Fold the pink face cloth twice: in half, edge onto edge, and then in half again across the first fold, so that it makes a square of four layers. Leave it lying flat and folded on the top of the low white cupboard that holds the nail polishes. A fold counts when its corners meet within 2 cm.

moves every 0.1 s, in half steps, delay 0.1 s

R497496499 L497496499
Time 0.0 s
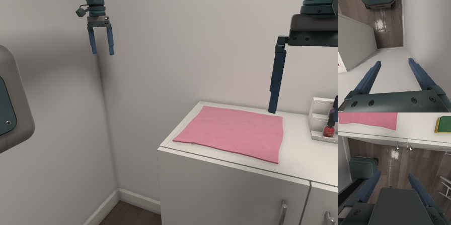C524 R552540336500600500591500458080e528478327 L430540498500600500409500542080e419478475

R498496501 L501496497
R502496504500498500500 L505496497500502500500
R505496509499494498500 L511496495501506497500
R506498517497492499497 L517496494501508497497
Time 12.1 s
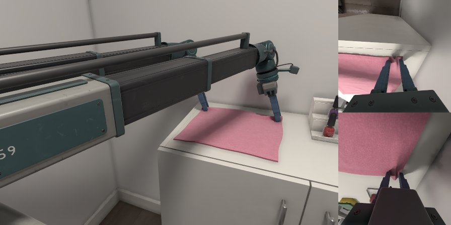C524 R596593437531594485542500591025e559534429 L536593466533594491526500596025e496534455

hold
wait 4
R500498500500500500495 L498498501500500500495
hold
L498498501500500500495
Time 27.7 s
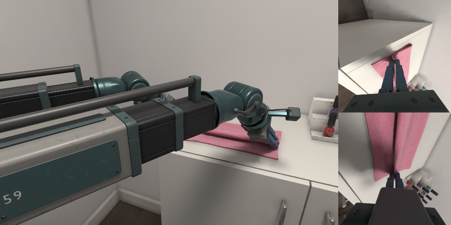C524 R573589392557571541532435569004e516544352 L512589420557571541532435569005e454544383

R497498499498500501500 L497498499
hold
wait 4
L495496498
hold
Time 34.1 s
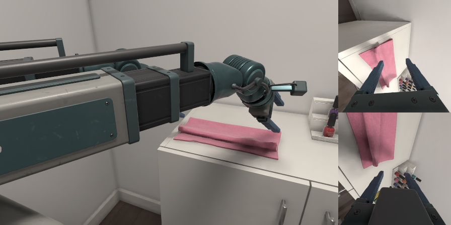C524 R572569392561563549528426560064e512529348 L511569419561563549528426561064e451529377

R487524502481500507500 L509526495481500507503
R486528503480500510500 L511528495478500509500
R482530505477500512500 L510530493477500512500
R483530506474500511500 L512530492477500512500
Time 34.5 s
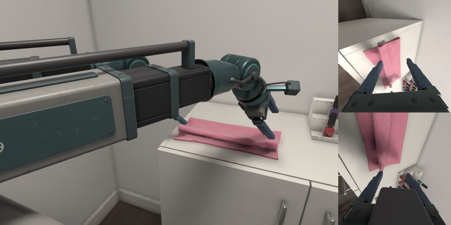C524 R569575392557572540533436570068e513529353 L514575418556573539533437570069e456529382

R483528506472500512503 L512528494474500511503
R482528505473500514500 L512528494472500512500
R480524506473500514500 L513526491473500514505
R482522505473500514500 L513522491473500514500
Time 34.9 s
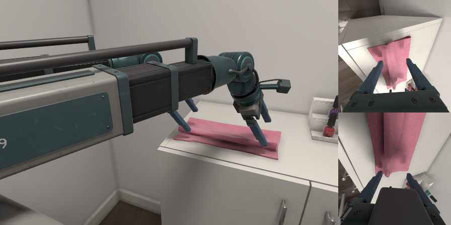C524 R566582394549584524537455581071e515529363 L517582416549584524537455581067e464529389

R480518506474500515503 L512518494473500514506
R480516506477498516500 L512516494477498516500
R482516505479498520500 L512516492479498520500
R484514504481498521500 L512514492481498521500
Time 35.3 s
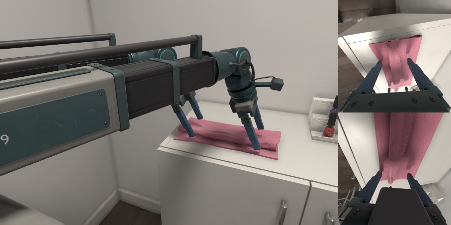C524 R562587395539592507541476588074e519529374 L520587415539592507541476588073e474529398

R487512505484498522503 L511512495486498521503
R488510504489498522500 L508510494489500522500
R490508503493500522500 L506508495493500522500
R492504502498500521500 L503504496498498521500
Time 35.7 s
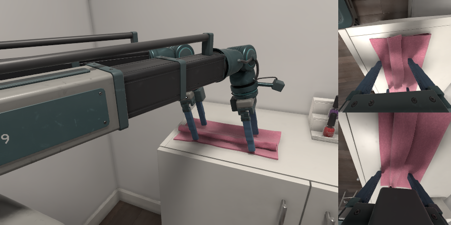C524 R560590396524597496542494591077e526529382 L523590414524597496542493590076e486529404

R494502501501500520503 L501502497501498520503
R496500500504500516500 L501500497502500517500
R496500500506500515500 L499500498505500513500
R497498499506500512500 L497498499506500512500
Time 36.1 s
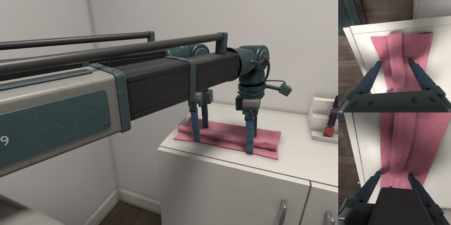C524 R559592397509599496542500591080e533529383 L524592413509600496542500591079e496529404

R497496499505500509500 L497496499505500511500
R497496499504500507500 L500496500504500507500
R497496499503500505500 L498496501502500504500
hold
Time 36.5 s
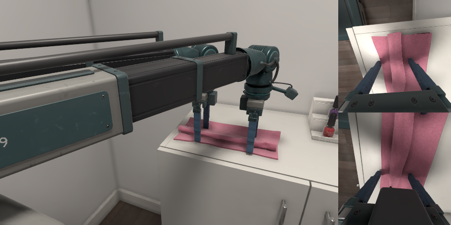C524 R558592397501600500542500591080e538529381 L524592413501600500542500591079e500529402

hold
hold
hold
hold
L499496498
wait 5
R499494498 L497494499
hold
hold
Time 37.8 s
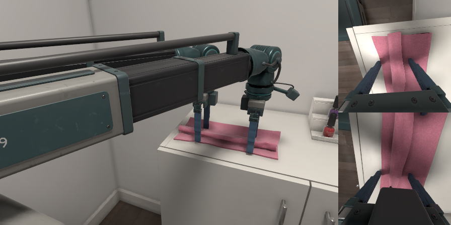C524 R558592397500600500542500591080e538529381 L524592413500600500542500591079e501529402

hold
R496496497 L498496496
R495496494 L496496493
R493496490 L493496490
R492496488 L492496488
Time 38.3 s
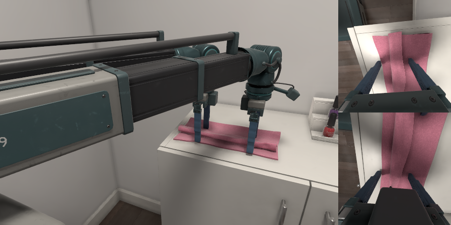C524 R558592396500600500542500591080e538529380 L524592412500600500542500591079e501529401

R491496487 L494496488
R493496486 L494496488
R493496486 L491496487
R491496487 L491496487
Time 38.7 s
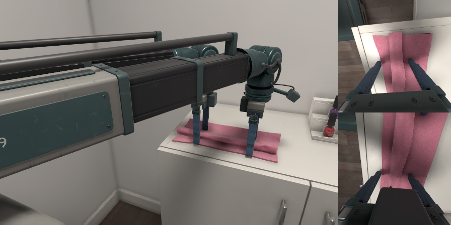C524 R557592393500600500542500591080e537529378 L523592410501600500542500591079e499529399

R490496485 L491496487
R493496486 L492496488
R494496488 L492496488
R492496488 L494496488
